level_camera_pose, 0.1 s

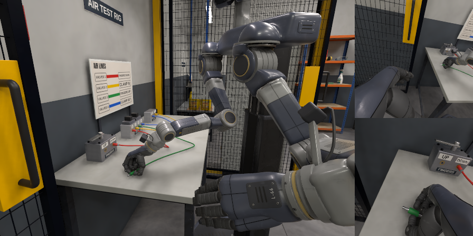R -191 434 697, -18 93 -33, -88 0 47, 7, tips 18 31 106, 18 63 108, 7 44 74, -10 40 66, -21 39 60. L 101 239 314, -2 69 72, 100 0 2, 96, tips 15 12 123, 21 -106 124, 4 -106 125, -13 -107 122, -28 -104 102. Base. Camera 430, 0 26 97, 100 0 0
R452609424482593467412500547007t500500500i500500500m500500500r500500500l500500500 L525560328498569572600500502096t500500500i500500500m500500500r500500500l500500500 B500500500

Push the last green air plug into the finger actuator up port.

R452609424483593467412500547003t500503500i501495500 L525560328498570572600500502096
